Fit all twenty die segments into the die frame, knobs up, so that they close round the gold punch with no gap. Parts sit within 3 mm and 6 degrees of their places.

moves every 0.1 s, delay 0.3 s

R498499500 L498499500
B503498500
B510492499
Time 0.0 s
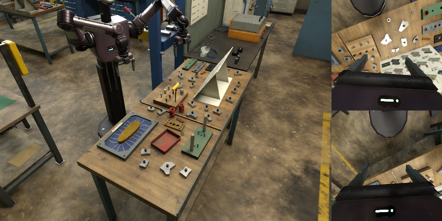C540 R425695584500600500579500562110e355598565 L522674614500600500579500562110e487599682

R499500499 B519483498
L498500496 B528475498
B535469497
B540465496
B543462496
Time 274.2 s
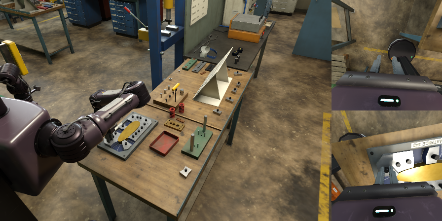C540 R415733461500600499555501584012e467628424 L324696461500600500591500458031e256614436

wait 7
R500498498
hold
R501499498
R501500498
R501501498
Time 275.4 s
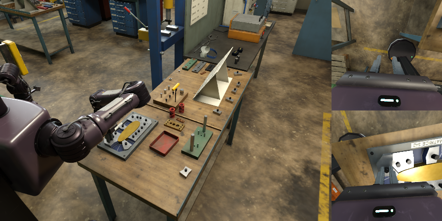C540 R415733461500600499555500584012e467628423 L324696460500600500591500458031e256614436

R500502499
R500503499
R501498499
hold
hold
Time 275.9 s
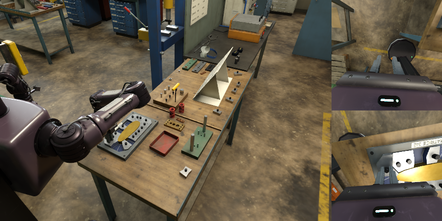C540 R415734461500600500555500584012e467628423 L324696460500600500591500458031e256614436

hold
hold
hold
hold
hold
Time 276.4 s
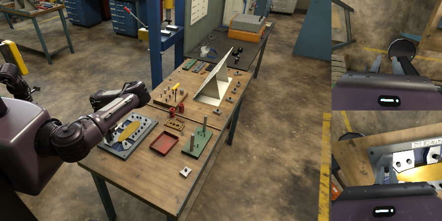C540 R415734461500600499555501584012e467628423 L324696460500600500591500458031e256614436

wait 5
R500497500
R500497500501501500500
hold
hold
R500498499
R500499499
R500500499
hold
R499501500
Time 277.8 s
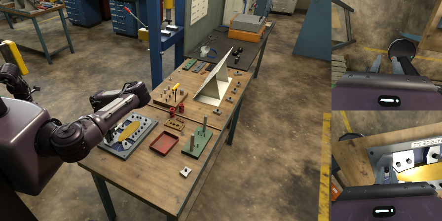C540 R415734461500600500555500583012e467628423 L324696460500600500591500458031e256614436

R499502500
R499503500
R500498500
hold
hold
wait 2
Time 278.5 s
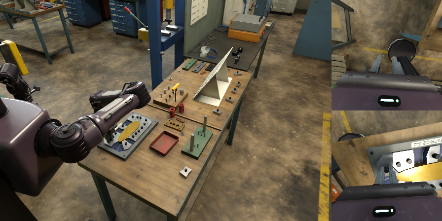C540 R415734461500600500555500583012e467628423 L324696460500600500591500458031e256614436

hold
R499498500
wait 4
R499498500500500500500
R499497500499499497500
R498496500498499495500
R499495500498500496500
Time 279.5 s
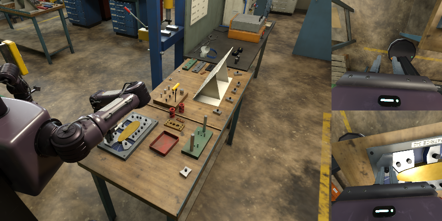C540 R415734461500600499555500583012e467628424 L324696460500600500591500458031e256614436

hold
hold
R500497499
hold
hold
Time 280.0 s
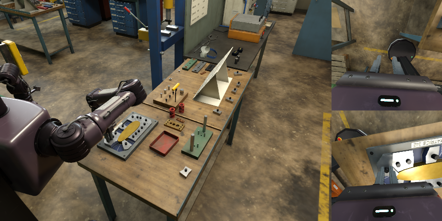C540 R415733461506600496555500584012e463628426 L324696460500600500591500458031e256614436

hold
hold
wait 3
R501497498501499501500
R502497498501499502500
R502497498501500501500
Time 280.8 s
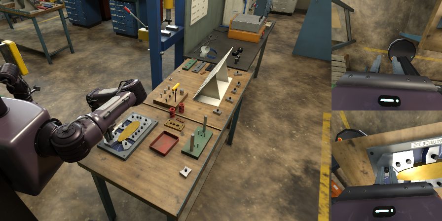C540 R415733461506600496555500583012e463628426 L324696460500600500591500458031e256614436

hold
hold
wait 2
R501498498
hold
hold
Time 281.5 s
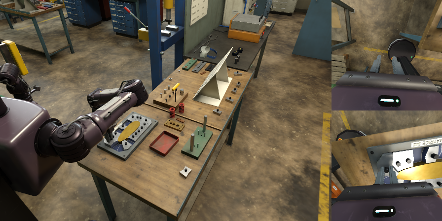C540 R415733461504600498555500584012e465627425 L324696460500600500591500458031e256614436

hold
hold
hold
R501498499
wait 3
R502499498
R502500498
R502500498
R501500499
R501500499
R501501499
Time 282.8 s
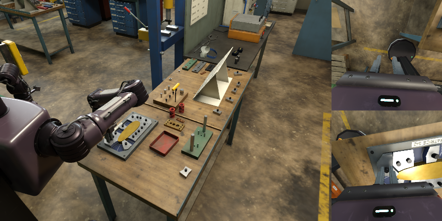C540 R415733461504600498555500584012e465628425 L324696460500600500591500458031e256614436

R501501498
R501502498
R501501498
R502500498
R502501499
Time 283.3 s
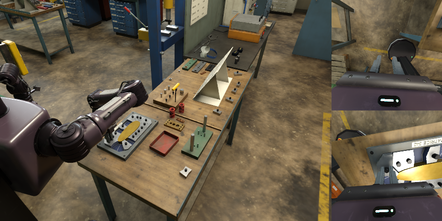C540 R415734461504600498555499584012e465628425 L324696460500600500591500458031e256614436

R502501499
R501501499
hold
R501499499
hold
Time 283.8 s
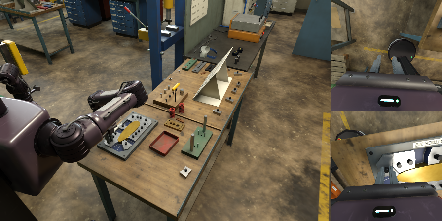C540 R415735461504600498555500584012e465629425 L324696460500600500591500458031e256614436

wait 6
R501500498500500500514
R501501499500500500507
hold
hold
hold
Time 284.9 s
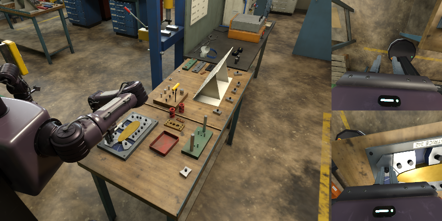C540 R415736461504600498555500584019e464629425 L324696460500600500591500458031e256614436

hold
R501497498
R501488498
R504478496500499500500
R513471490500495500500
R524472485500490501500
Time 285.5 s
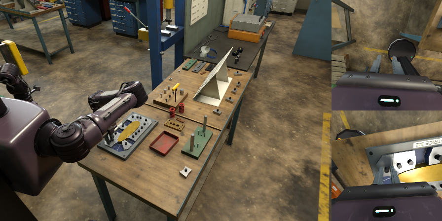C540 R415735461504600497555500584019e465628425 L324696460500600500591500458031e256614436

R535484480500486501500
R543496477500484501504
R547501479499483501500
R547502481499482501500e525495466
R547500481500482501500
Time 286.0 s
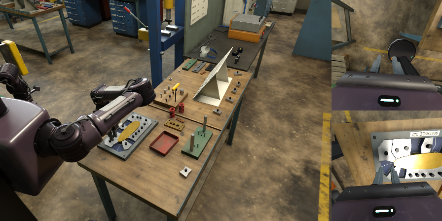C540 R428723454504600498539500592019e479621412 L324696460501600500591499458031e256614436

R546498479500482500500
R546498477500482500500
R546498477500482501505e517509455
R547498477500482501500e514515455
R542498480499484500500
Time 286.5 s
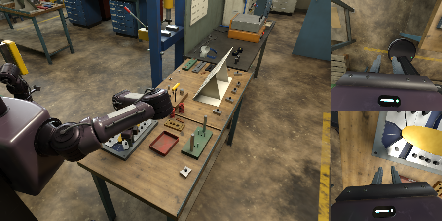C540 R454724443502600499506501600023e493619389 L324696460500600500591500458031e256614436

R530499485499489500500
R520500491500492500500
R512500495500494499500e499493495
R506500496500497499506e497483504 Le501502501
R503497498
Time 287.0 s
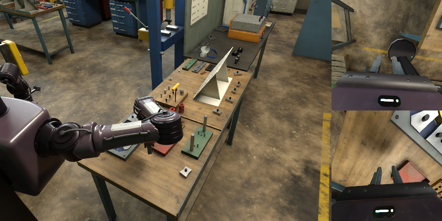C540 R475723433501600499479501598028e498624370 L324696460500600500591500458031e256613436

hold
hold
R500500499500500500497
hold
R499499499
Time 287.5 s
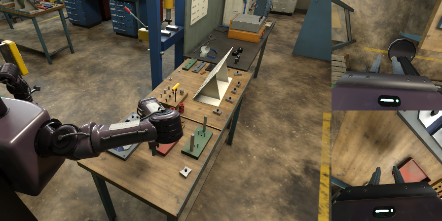C540 R478723433502600499474501597034e497620370 L324696460500600500591500458031e256614436

R499499499500500500507
hold
hold
hold
hold
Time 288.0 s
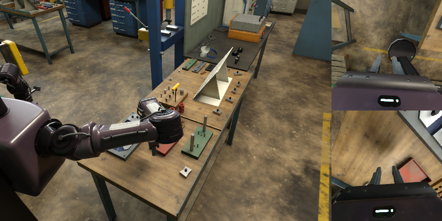C540 R478723433501600499474501597031e497620370 L324696460500600500591500458031e256614436

R498499499
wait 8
R501500498500503500500
R503500497501507500500
R506500496501513500500e501507494
R508500495500516500500
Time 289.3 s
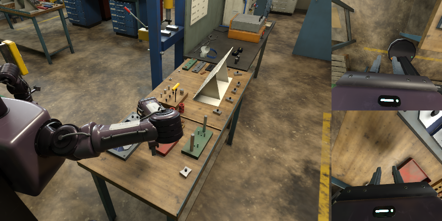C540 R478723432501600499476501597031e497621370 L324696460500600500591500458031e256614436

R509500494500518500500e502510493
R509499495500518500500
R510500494500518499500e501508493
R509500495501518499500
R510500494501518500500
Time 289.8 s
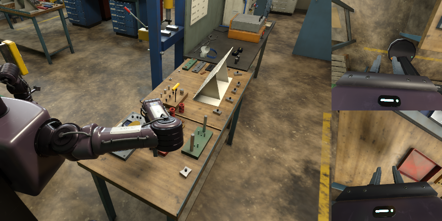C540 R483724430501600499506501600031e498625365 L324695460500600500591500458031e256613436

R510499495500518500500
R510499495500518500500
R509499495501517500500
R509499495500517500500
R509499495500518500500
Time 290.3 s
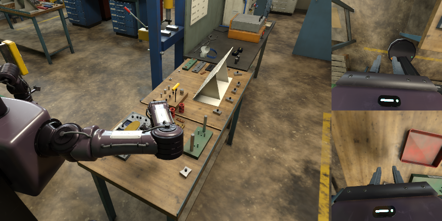C540 R489724428501600499540500592031e498628360 L324696460500600500591500458031e256614436

R509500495500518499500
R509500495500518499500
R509499496501518500500
R509499496501518500500
R509499495500517500500
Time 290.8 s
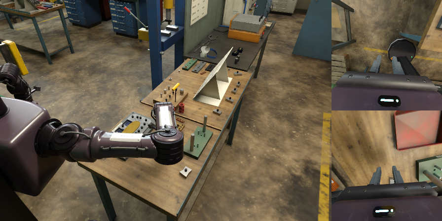C540 R494724426501600499569500573031e498629357 L324696460500600500591500458031e256614436

R509499495500517500500
R510500494500518500500
R510500493500518500500
R510500494501518500500
R510500495501518500500
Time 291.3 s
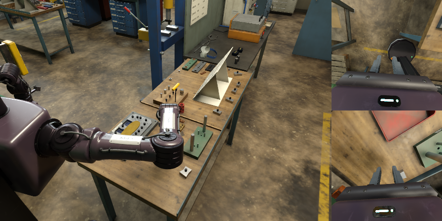C540 R500724423501600499589500545031e498630354 L324696460500600500591500458031e256614436

R509500495500517500500
R509499495500517499500
R509499496500518499500
R508499496500518500500
R508499495500518500500
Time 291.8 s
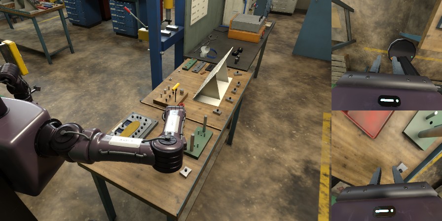C540 R506725421501600500599499512031e497631352 L324696460500600500591500458031e256614436

R509499494500518500500
R510499494500518500500
R510499495501517500500
R509500496501517500500
R509501496500518500500
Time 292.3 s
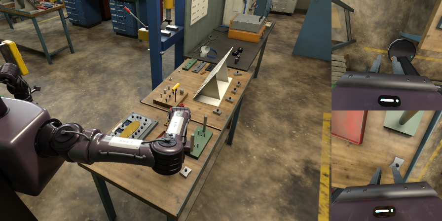C540 R511725418500600500597500477031e497631350 L324696460500600500591500458031e256614436

R509502495500518500500
R509504495500518500500
R508509495500518500500
R506513495500517499500
R503520496500513499500
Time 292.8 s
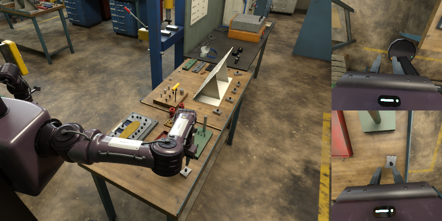C540 R517726416500600500583500445031e497632350 L324696460500600500591500458031e256614436

R500524497500509500500
R498520498500506500500
R498512499
R498505499501501500500
hold
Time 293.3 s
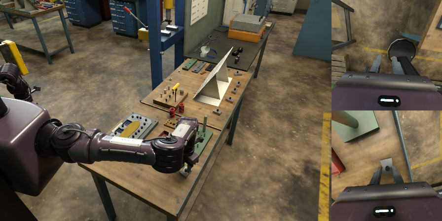C540 R519737415500600500569500427031e497632353 L324696460500600500591500458031e256614436

hold
hold
hold
hold
R498499501
hold
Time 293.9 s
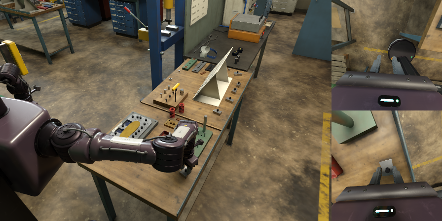C540 R519739415500600500568500427031e497632353 L324696460500600500591500458031e256614436

hold
R499498499
hold
hold
hold
hold
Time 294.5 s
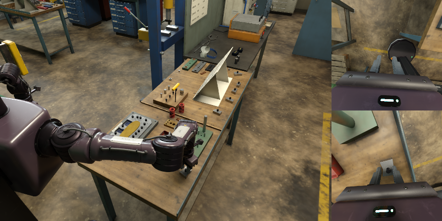C540 R519738415500600500568500427031e497632354 L324696460500600500591500458031e256614436

hold
hold
hold
R500499498
R501500496500500500468
hold
R500499498
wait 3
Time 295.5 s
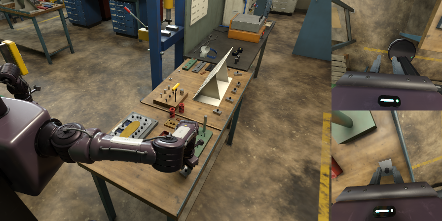C540 R519739414500600500568501427031e497632353 L324696460500600500591500458031e256614436

hold
hold
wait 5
R499489500500503500500
R498478500500506500500
R491467503500510500500
